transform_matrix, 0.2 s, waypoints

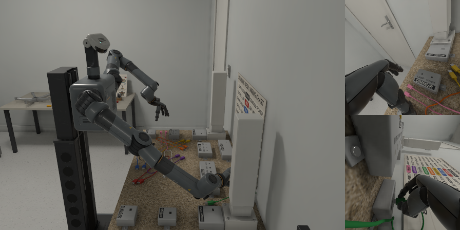R 787 -270 60, 87 7 -48, 7 96 27, 0, tips 16 36 122, 25 60 125, 6 45 63, -14 43 56. L 369 412 147, 10 -6 -99, -56 -83 -1, 96, tips 17 13 122, 29 -106 123, 6 -107 125, -18 -107 121. Base. Camera 497 -1399 808, -3 94 -34, 100 3 0
right matrix: -0.485 0.070 0.872 0.787 0.273 0.959 0.075 -0.270 -0.831 0.274 -0.484 0.060; gripper: 0.000; thumb: 0.016 0.036 0.122; index: 0.025 0.060 0.125; middle: 0.006 0.045 0.063; ring: -0.014 0.043 0.056
left matrix: 0.825 -0.557 0.097 0.369 -0.554 -0.830 -0.059 0.412 0.114 -0.005 -0.993 0.147; gripper: 0.096; thumb: 0.017 0.013 0.122; index: 0.029 -0.106 0.123; middle: 0.006 -0.107 0.125; ring: -0.018 -0.107 0.121
base: 0.000 0.000 0.000

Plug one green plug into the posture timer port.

right matrix: -0.488 0.071 0.870 0.788 0.267 0.961 0.071 -0.275 -0.831 0.266 -0.488 0.054; thumb: 0.026 0.070 0.104; index: 0.022 0.021 0.100; ring: -0.013 0.042 0.056
left matrix: 0.825 -0.557 0.096 0.370 -0.554 -0.830 -0.058 0.411 0.112 -0.005 -0.994 0.147
